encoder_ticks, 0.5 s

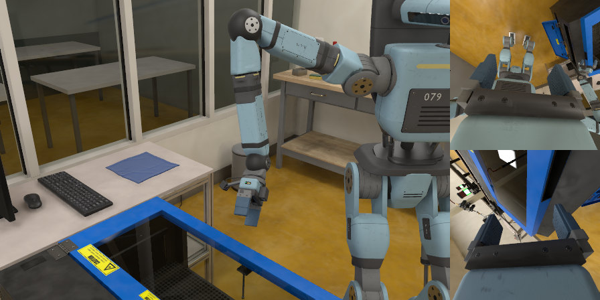R joints -24 117 -48 120 -38 -42 -101, 343 -665 1026, 70 -25 -67, -58 35 -74, 94. L joints 124 10 -95 74 -58 100 -114, 572 -9 1513, 0 0 -100, 0 -100 0, 94. Torso joints 455. Camera 1317 -770 1664, -92 4 -40, 4 100 1
1775,3385,1500,3419,1612,1575,903,94,3461,2165,971,2894,1390,3190,748,94,455

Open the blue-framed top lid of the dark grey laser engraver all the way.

1749,3314,1522,3430,1735,1441,846,94,3461,2165,971,2894,1390,3190,748,94,455
